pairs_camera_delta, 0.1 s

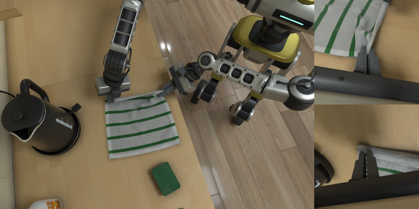R -175 -20 827, -24 51 82, 90 -20 39, 4. L 20 -46 838, -74 49 46, -33 -86 38, 3. Camera 1706, 0 -34 -94

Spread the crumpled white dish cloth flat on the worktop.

R: position x=-1 y=+0 z=-1 rotation rx=+0.4 ry=-0.3 rz=+0.1 grip=+40 | L: position x=+2 y=-1 z=+2 rotation rx=+0.7 ry=+0.0 rz=+0.0 grip=+21
